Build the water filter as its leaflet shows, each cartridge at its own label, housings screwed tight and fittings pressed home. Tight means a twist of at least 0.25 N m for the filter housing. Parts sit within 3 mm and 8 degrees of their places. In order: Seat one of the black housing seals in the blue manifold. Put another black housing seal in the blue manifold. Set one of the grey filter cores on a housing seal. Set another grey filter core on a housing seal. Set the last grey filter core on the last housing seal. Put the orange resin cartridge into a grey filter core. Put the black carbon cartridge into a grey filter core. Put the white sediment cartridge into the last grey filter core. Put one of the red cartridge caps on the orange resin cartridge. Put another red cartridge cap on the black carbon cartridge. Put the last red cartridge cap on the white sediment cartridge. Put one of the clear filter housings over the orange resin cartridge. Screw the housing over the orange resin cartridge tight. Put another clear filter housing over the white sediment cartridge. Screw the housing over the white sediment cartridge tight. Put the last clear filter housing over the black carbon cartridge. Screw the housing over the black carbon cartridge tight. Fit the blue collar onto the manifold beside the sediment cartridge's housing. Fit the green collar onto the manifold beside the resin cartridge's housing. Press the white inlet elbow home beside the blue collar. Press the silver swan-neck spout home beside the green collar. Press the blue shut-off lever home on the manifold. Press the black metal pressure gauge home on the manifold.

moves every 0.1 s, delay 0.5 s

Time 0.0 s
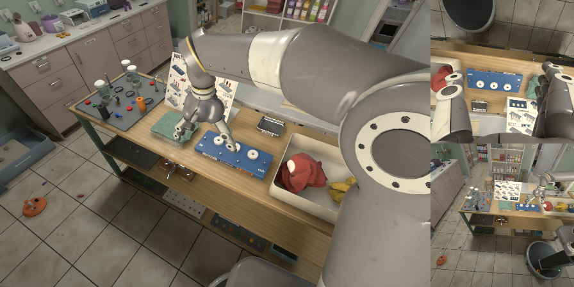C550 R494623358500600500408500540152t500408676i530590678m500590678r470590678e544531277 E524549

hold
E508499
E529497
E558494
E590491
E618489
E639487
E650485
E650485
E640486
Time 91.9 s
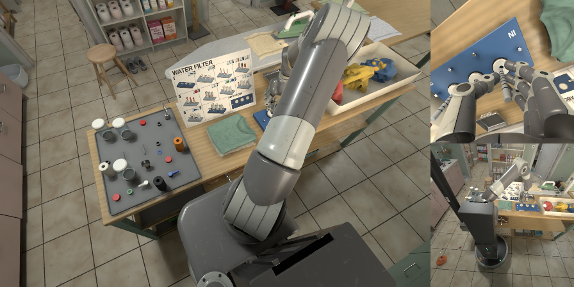C560 R577698419500600500401500512008t500484675i530512677m500515679r470513677e561563348 E474560

Rm500495498
Rt500504499i500499500r500499500
Rm500494498
hold
R501501500500500502500
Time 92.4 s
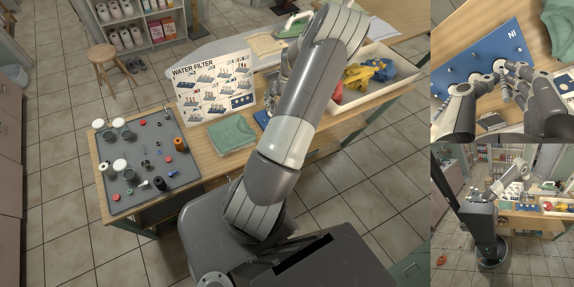C560 R577699419500600500401500512008t500484675i530512677m500515678r470513677e561563348 E474560

R502503499501500504500t500503499m500495498
R503505499501500505500i500501500r500501500
R502506499501500504500t500502499
R500508500m500495499
R499508500500500501500
R500508500
R501507500t500503499m500495498
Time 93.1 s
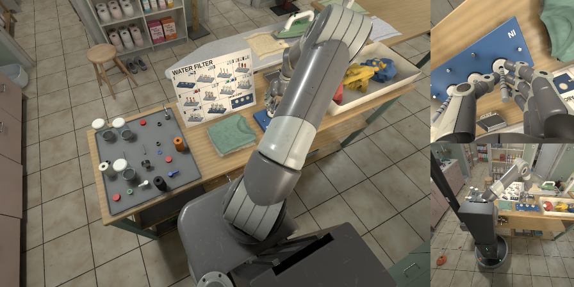C560 R577699419498600501401498513008t500484676i530512677m500515678r470512677e563564347 E474560

hold
hold
hold
hold
Rt500502499m500496498
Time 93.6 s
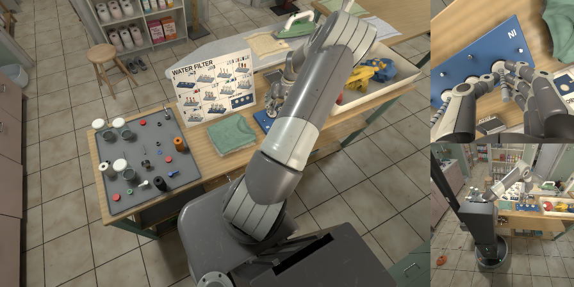C560 R577703419493600501401493512008t500484676i530513677m500515678r470513677e566567347 E474560

Rt500501500m500499500
Rt500499500i500501500m500501500r500501500
Rt500498500i500503500m500502500r500503500
Rt500496500i500504500m500503500r500504500
Rt500496500i500504500m500503500
Ri500503500m500503500r500503500
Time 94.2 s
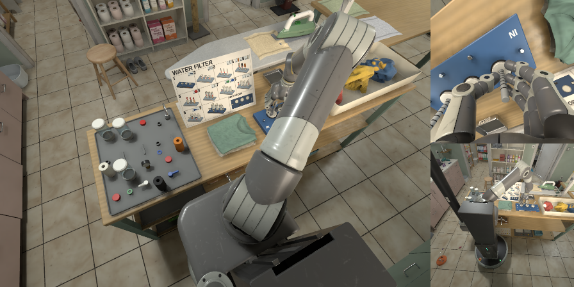C560 R577704419493600502401493513008t500484676i530513677m500515678r470513677e566568348 E474560

Rt500498500i500503501r500503501
Ri500503501
Rt500499500
hold
Rr500501500
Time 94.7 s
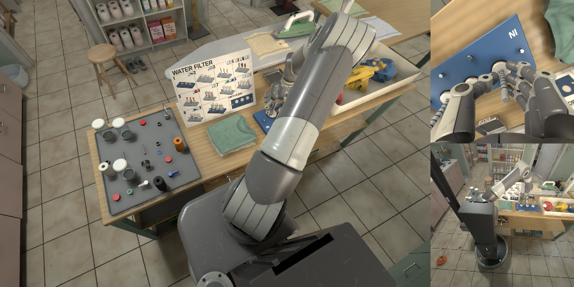C560 R577704419493600502401493513014t500480676i530516677m500518678r470516677e566568348 E474560

hold
hold
R500493500
R500483500
R499468500
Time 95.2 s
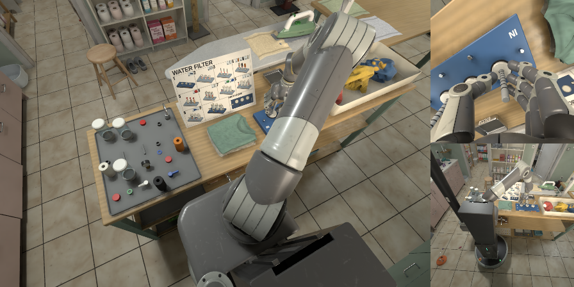C560 R577704419493600502401493513018t500478676i530519678m500520678r470519678e566568348 E474560

R499457499t500496500i500505500m500504500r500504500
R497456498t500487500i500513500m500513500r500513500
R492461496t500482500i500518500m500518500r500518500
R478470492500501500500e488476484
R464479486501503499500e482474483
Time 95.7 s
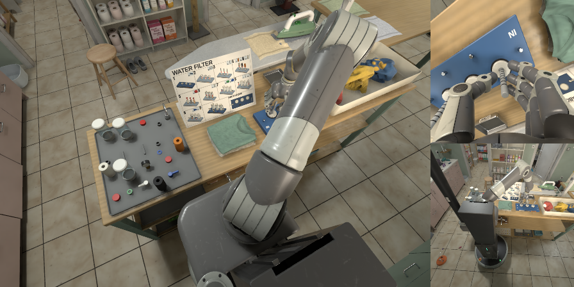C560 R577701419493600502401493513018t500478676i530519678m500520678r470520678e566566346 E474560

R452489480501503499500
R446497477501503499500
R444503477502504499500
R444505477502504499500
R445505477501503499500
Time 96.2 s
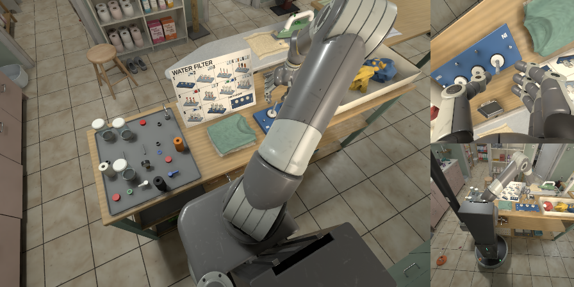C560 R573680417494600502401493513049t500464676i530535678m500535678r470535678e560552337 E474560

R445506477501503499500
R445506477502503499500
R444506477502503499500
R444506477502504499500
R445506477502504499500
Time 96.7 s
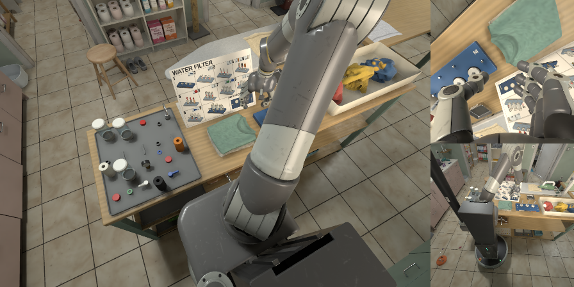C560 R544678405497600507402495520055t500460676i530538678m500538678r470538678e545540330 E474560

R444506477501503499500
R444507477501503499500
R446508477502503498500
R447508477502503498500
R447508478501504499500
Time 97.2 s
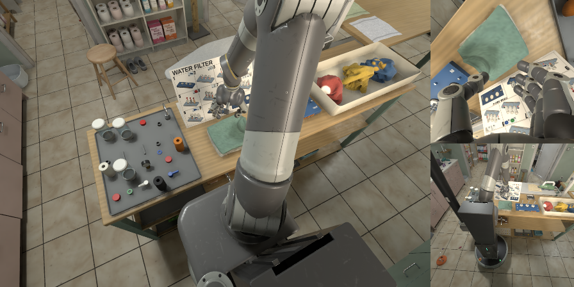C560 R516681394499599510403497526055t500460676i530538678m500538678r470538678e528535327 E474560

R448510479501504499500
R452512480502503499500
R456513482502502499500
R470512487
R486511494500501500500
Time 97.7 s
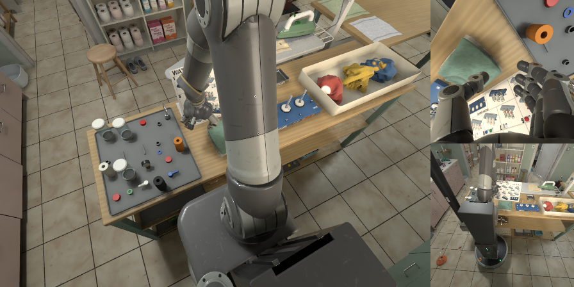C560 R483686380504599514405499532055t500460676i530538678m500538678r470538678e507534323 E474560

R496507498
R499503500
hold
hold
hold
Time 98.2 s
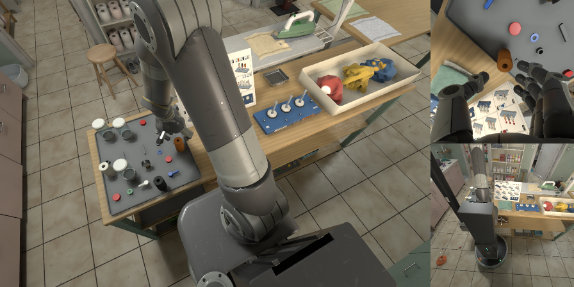C560 R459692370507598516407500538055t500460676i530538678m500538678r470538678e488539321 E474560

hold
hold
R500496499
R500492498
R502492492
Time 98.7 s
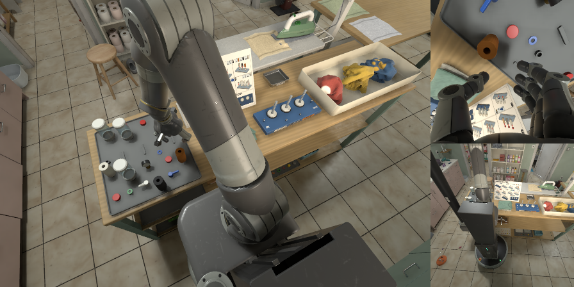C560 R458694370507599516408500538055t500460676i530538678m500538678r470538678e486540321 E474560

R504496484
R506501475
R508505470
R506506477501500500500
R504506487
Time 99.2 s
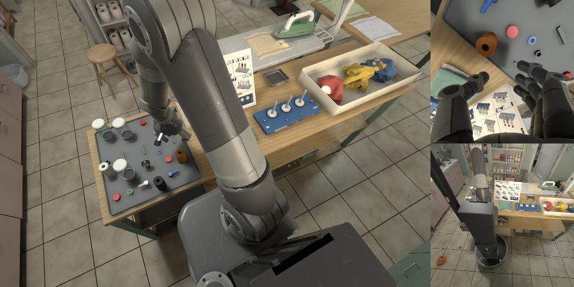C560 R458692369507599516408500538055t500460676i530538678m500538678r470538678e487539320 E474560

R502504494
R501502497
hold
hold
hold
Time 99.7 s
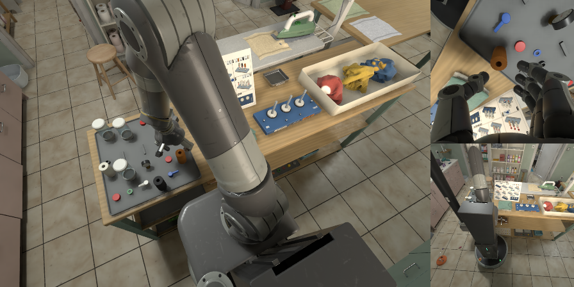C560 R461693357506598516408499538055t500460676i530538678m500538678r470538678e485536314 E474560

hold
hold
R500495500
R500491500
R500493498
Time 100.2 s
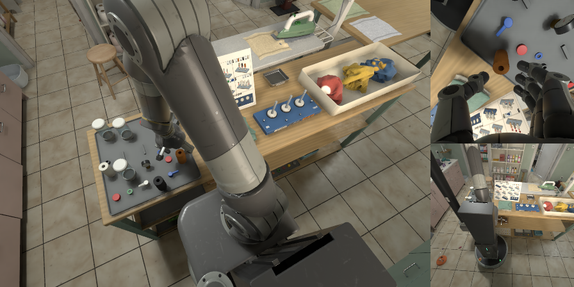C560 R461694355506598517408500538055t500460676i530538678m500538678r470538678e484536313 E474560

R500499496
R500505495499500499500
R500507496
R501505498
R501503499
hold
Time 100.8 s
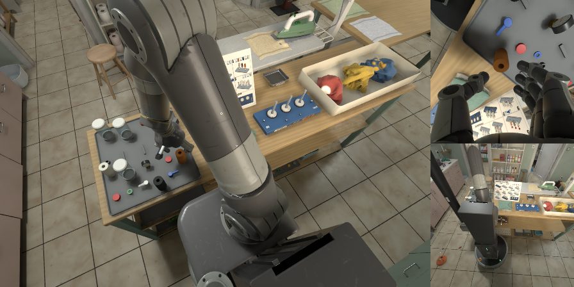C560 R461692355506598517408500538055t500460676i530538678m500538678r470538678e486535312 E474560

hold
hold
hold
hold
R500507500
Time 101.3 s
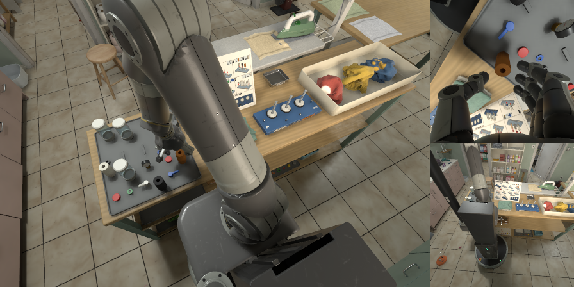C560 R461694353507599516408501538055t500460676i530538678m500538678r470538678e484536312 E474560

R500515500
R500522500
R500525500t500504500i500496500m500495500r500496500
R500521499t500510500i500490500m500494500r500490500
R500514500501500501500t500505500i500495500r500490500
R500506500t500505500i500495500m500494500r500495500
Rt500501500i500499500m500499500r500501500
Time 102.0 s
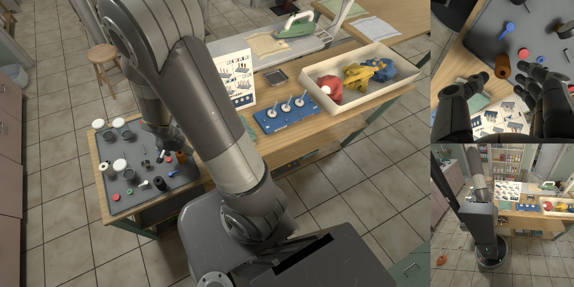C560 R461697353507599516408501538055t500460676i530538678m500538678r470538678e481538314 E474560

Rt500505499i500498500m500498499r500500499
Rt500503500i500497500m500497500r500498500
R500499500t500503499i500499500m500497499r500498500
R501493500t500505498i500498499m500495499r500497500
R503485502t500509497i500497499m500494498r500496499
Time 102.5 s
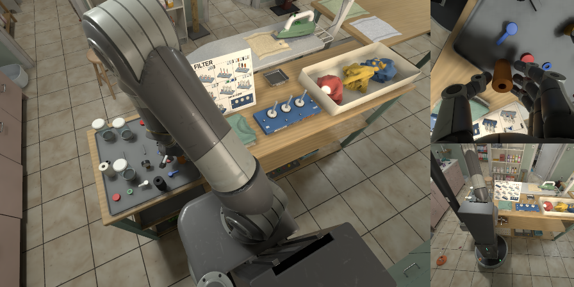C560 R461707353507598516408500538044t500466676i530532678m500533678r470530678e473545316 E474560

R513475507t500508498
R526468514i500497500m500493499
R538469520m500492498r500498500
R547474525t500505499m500491498
R550479527t500504499m500492498
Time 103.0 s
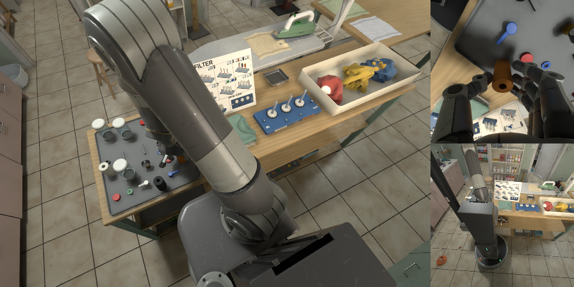C560 R462706353507598516408500538038t500469675i530529678m500531678r470528678e474544316 E474560

R551483528t500503500m500493499
R551485528t500502500i500501500r500501500
R552486528t500501500m500494499
R553487528i500502501r500502501
R552488529t500501500m500495499
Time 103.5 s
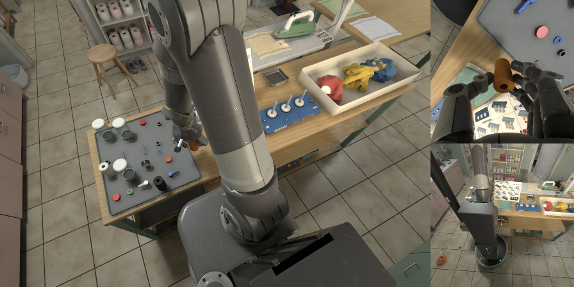C560 R480689363506598516407499538037t500471675i530525677m500532678r470524677e495533315 E474560

R552490529r500502501
R553490529t500501500i500501500
R553491529m500496499
R553491528t500501500
R553492528i500501500r500501500
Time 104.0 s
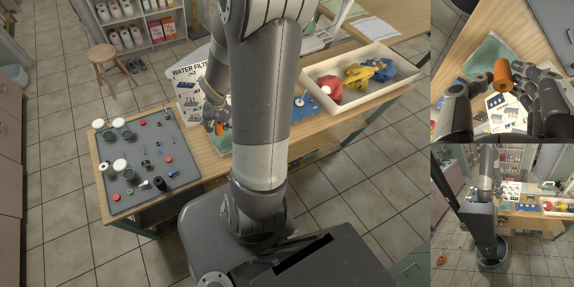C560 R509682379506599516408500538038t500470676i530526678m500531679r470525677e516530317 E474560

R553492529
R553493529
R553493528
R552493528
R552493529
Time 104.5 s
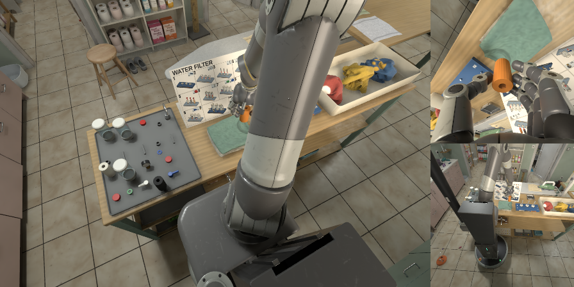C560 R535677393506599516408500538038t500469676i530527678m500531678r470527678e532532321 E474560

R553493529
R554494529
R553495528
R553495528
R553496529
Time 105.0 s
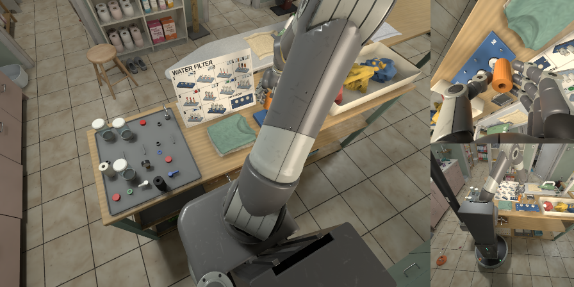C560 R564673409506599516407500538039t500469676i530528678m500530678r470527678e546538327 E474560

R552498528501500499500
R548501525
R539503521
R525506514
R512507507
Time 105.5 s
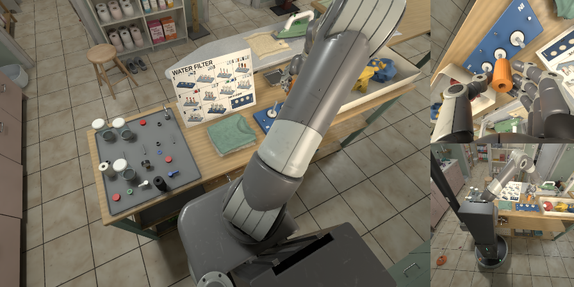C560 R597670427506599515408500538039t500469676i530528678m500530678r470527678e561550335 E474560

R503504502
R501501500
R500500500
hold
hold
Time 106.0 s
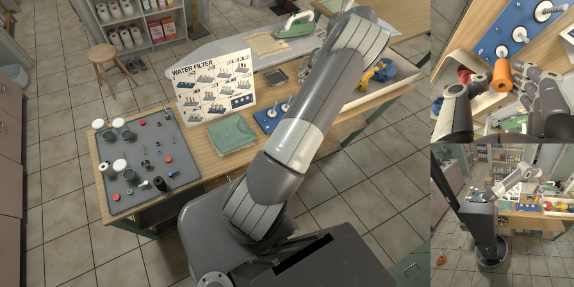C560 R617672438506599516407500538039t500469676i530528678m500530678r470527678e571567344 E474560

hold
hold
R500503500499500500500
R499507501498500501500
R499509501
R500512500
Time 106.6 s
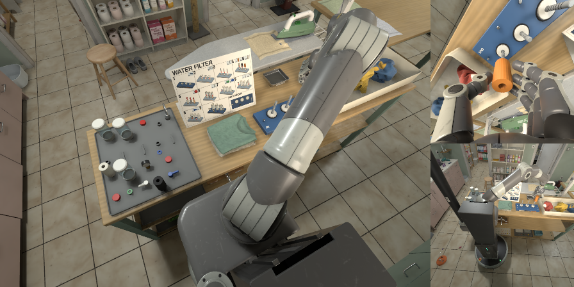C560 R618672438507598516407500538039t500469676i530528678m500530678r470527678e572568344 E474560

R500520499
R500528500
R500534500
R500535500
R500528499
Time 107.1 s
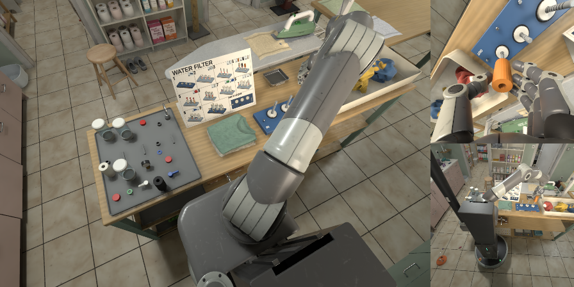C560 R618676438506599514407500538039t500469676i530528678m500530678r470527678e572571346 E474560

R500519500
R500512500
R499509500
R500505500
R500501500
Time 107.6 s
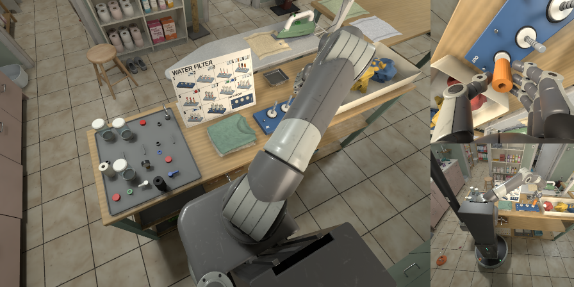C560 R618692438506599514407500538039t500469676i530528678m500530678r470527678e574578349 E474560

hold
hold
Rm500498500
Rt500501500m500499500
Rt500499500i500501500m500501500r500501500
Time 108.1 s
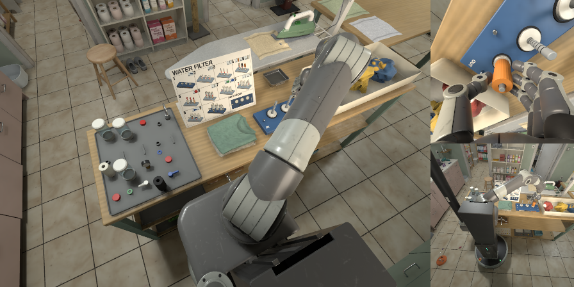C560 R618698438506599515408500538038t500469676i530528678m500530678r470527678e575582350 E474560

Rt500498500i500503500m500502500r500503500
Rt500496500i500504500m500504500r500504500
Rt500495500i500505500m500505500r500505500
Rt500493500i500507500m500505500r500508500
hold
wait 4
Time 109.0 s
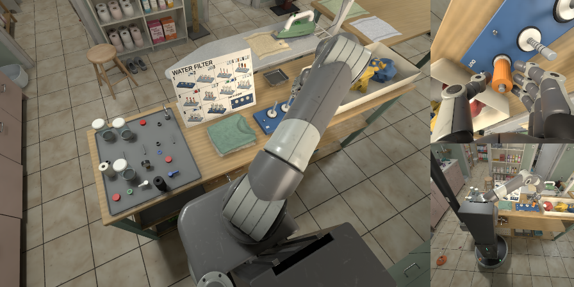C560 R618698438506599515407500538047t500464676i530533678m500535678r470532678e575582350 E474560

R500491500
R499482499i500501500m500501500r500501500
R497470497
R491463494
R477463485499500500500i500501500
R463470476498500501500
R453479469
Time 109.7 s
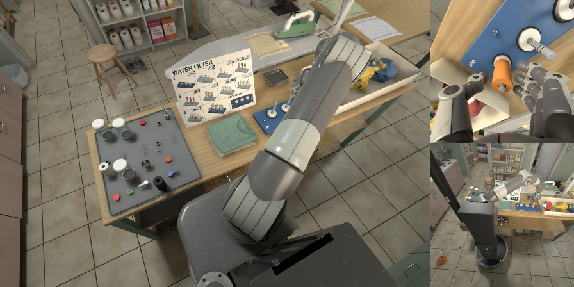C560 R618696438506599515408500538054t500460676i530537678m500537679r470538678e575581350 E474560

R448487466498500501500
R446494465
R447498465498500501500
R446501465497500501500
R447503465
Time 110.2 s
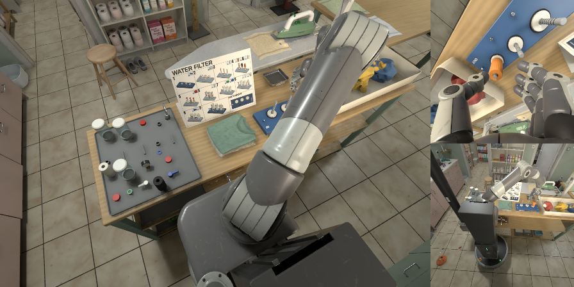C560 R608679432506599514408500538055t500460676i530538678m500538678r470538678e569563343 E474560

R446505465498500501500
R447505465498500501500
R447506465498500501500
R448507465497500501500
R448508465
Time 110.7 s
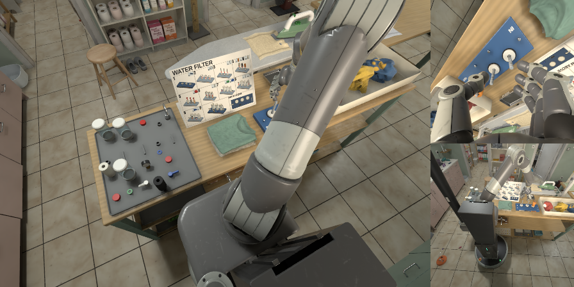C560 R579675413505599512408500538055t500460676i530538678m500538678r470538678e554544332 E474560

R448508466498500501500
R447508465498500502500
R447507465
R448507466498499501500
R447508466
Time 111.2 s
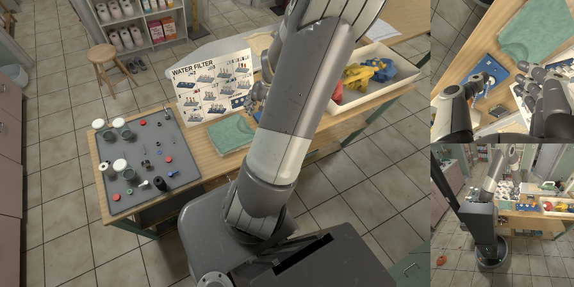C560 R553678395505599510408500538055t500460676i530538678m500538678r470538678e540534324 E474560

R447508466498500501500
R447508465
R448508465498500501500
R448508465
R448508465498500502500
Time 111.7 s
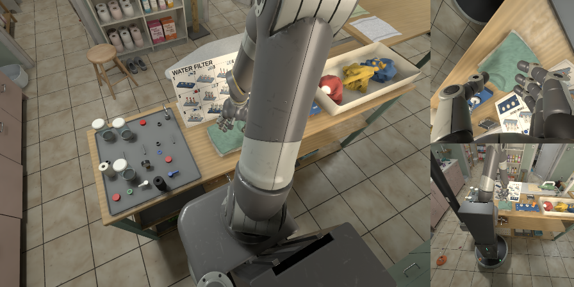C560 R521683374503600507408500538055t500460676i530538678m500538678r470538678e526530318 E474560

R447507465
R448508465498500501500
R448508465
R447508466498500501500
R448508466498500502500
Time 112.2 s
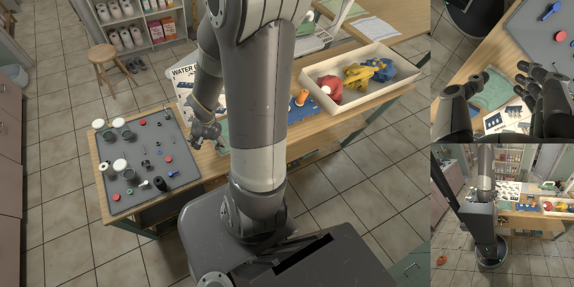C560 R492687354503600504408501538055t500460676i530538678m500538678r470538678e511529314 E474560

R452508467
R457507471499499501500
R469506480499499501500e484508500
R482504489e493505503
R493501496e497502502
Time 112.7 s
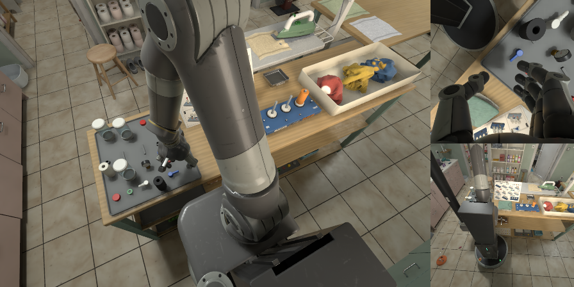C560 R465691337502600502408501538055t500460676i530538678m500538678r470538678e494532311 E474560

R497500498499500501500e499500501
hold
hold
hold
hold
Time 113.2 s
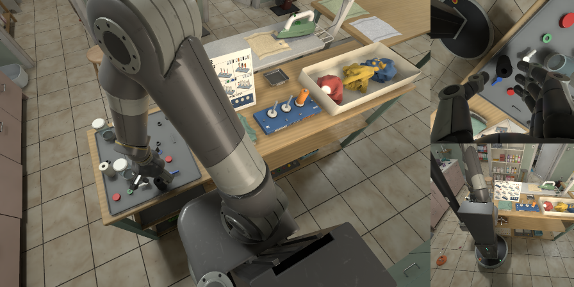C560 R443695322501600501407501538055t500460676i530538678m500538678r470538678e482536309 E474560

hold
R500507500
R500514499
R500520499
R500522500t500505500i500496500m500495500r500496500
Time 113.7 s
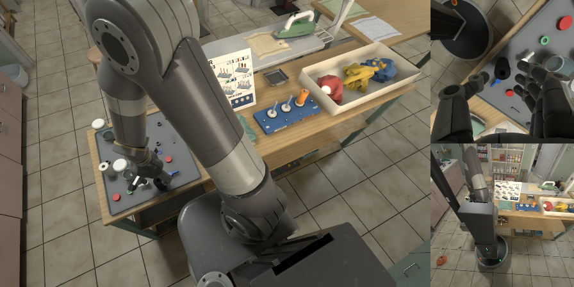C560 R442695321500600500407501538055t500460676i530538678m500538678r470538678e481537309 E474560

R501518500t500506500i500490500m500494500r500490500
R501512500i500495500r500495500
R501506500t500506500i500495500m500494500r500495500
Rt500503499i500499500m500498499r500499500
R500500500t500506498i500497499m500497499r500497499
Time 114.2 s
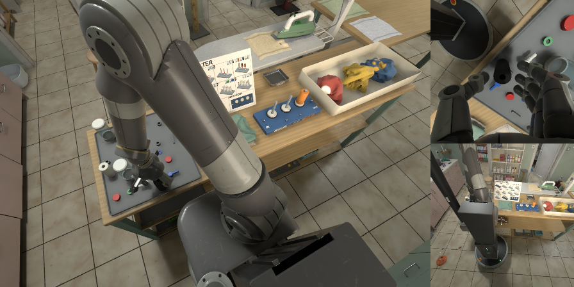C560 R442701321501600500407501538055t500460676i530538678m500538678r470538678e476540311 E474560

Rt500509498i500495499m500495499r500495499
R500499500t500510498i500494499m500494499r500494499
R500492500t500508498
R502482502m500491498r500497499
R511469507t500504499m500492499r500498500
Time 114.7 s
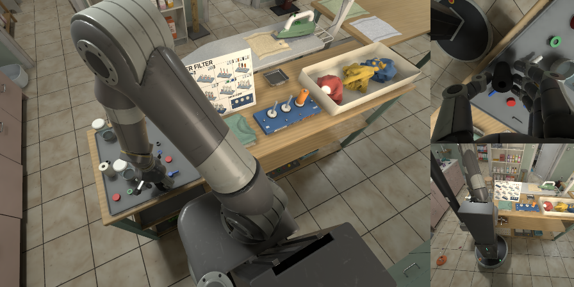C560 R442707321500600500407501538040t500467676i530531678m500531678r470531678e471544312 E474560

R522460514t500502500m500493499r500500501
R533461523t500501500i500501501m500494499r500501501
R543468530t500501500
R548475533t500501500i500502501m500495499r500502500
R550480535t500501500
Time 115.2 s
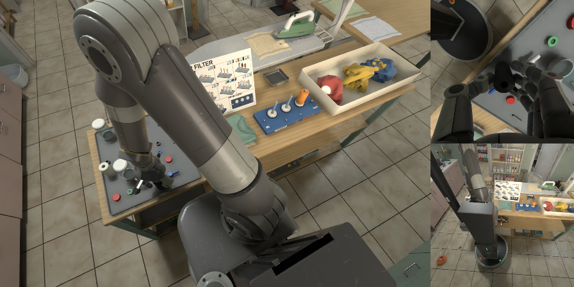C560 R442703321500600500407500538037t500472675i530525677m500532678r470525677e475541311 E474560

R551484535t500501500m500496499
R551487535
R552489536t500501500i500501500
R552490537
R553492536t500501500m500497499r500501500
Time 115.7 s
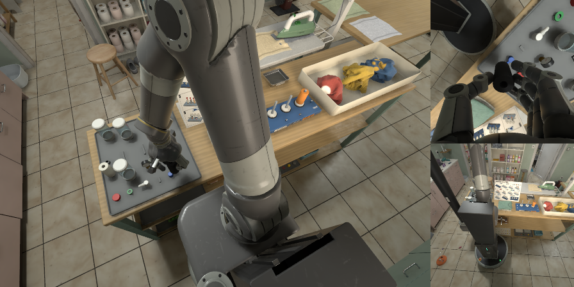C560 R461684334500600500407500538038t500470676i530526678m500531679r470525678e501529308 E474560

R553493536
R553494537
R552495537t500501499
R552496536
R552497536
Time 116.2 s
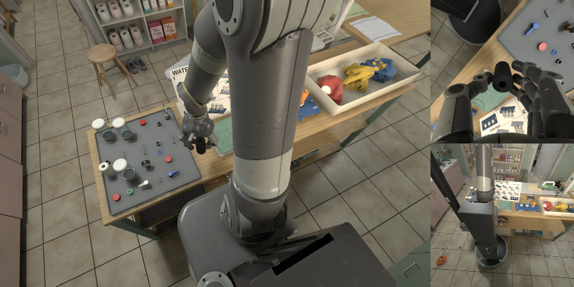C560 R489677354499600499407500538038t500469676i530527678m500531679r470527678e516526307 E474560

R553498536
R553498536t500503499i500499499m500496499r500499500
R553498536t500504499
R552498536m500495499r500498500
R552498536t500504499i500499500
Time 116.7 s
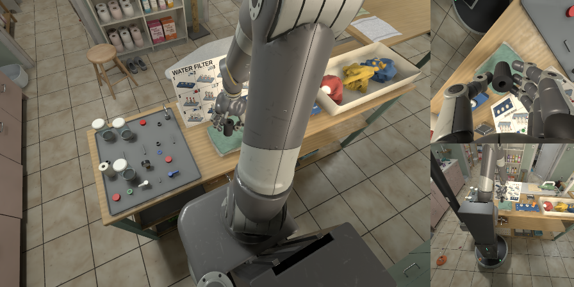C560 R516674372500600499407500538039t500469676i530528678m500531678r470528678e526528313 E474560

R552498536
R552499536
R552499536m500496499
R553499536t500503499i500501500r500501500
R552499536t500502500
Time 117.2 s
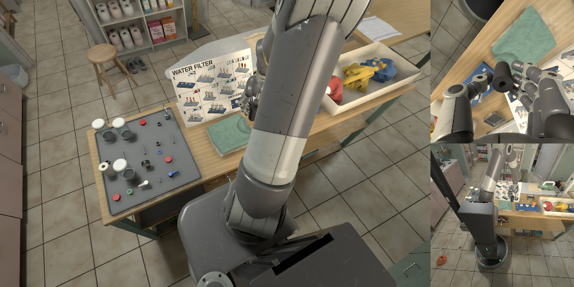C560 R548673394500600499407500538038t500469676i530527677m500530678r470527678e538535325 E474560

R549499534
R543500530
R530501521
R517501512
R507500505
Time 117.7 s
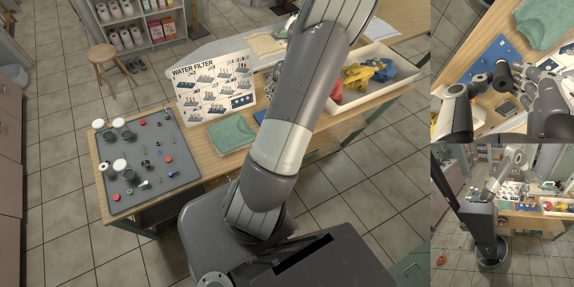C560 R577672414500600499407500538038t500469676i530526677m500530678r470526678e551548338 E474560

R502499502
hold
R500500500
Rm500497499
hold
